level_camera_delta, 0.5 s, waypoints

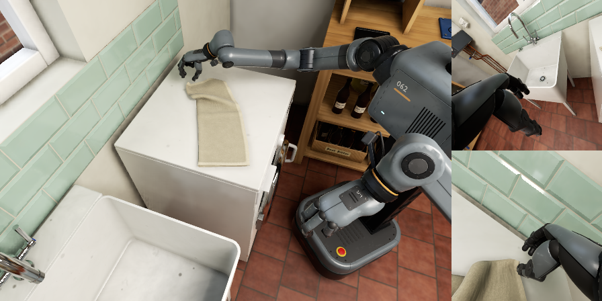R -167 759 977, -26 96 -2, -93 -25 27, 29, tips 17 24 124, 26 69 124, 6 70 124, -13 41 67. L 205 578 248, 0 100 0, 94 0 35, 69, tips 17 -3 125, 27 -88 125, 6 -89 125, -13 -40 67. Camera 825, -1 80 60, 100 2 0

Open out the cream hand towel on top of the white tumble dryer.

R548485503503481491499t500500500i500500500m500501500r500500499 L471553610500515504469t500485498i498515500m500516500r500500500
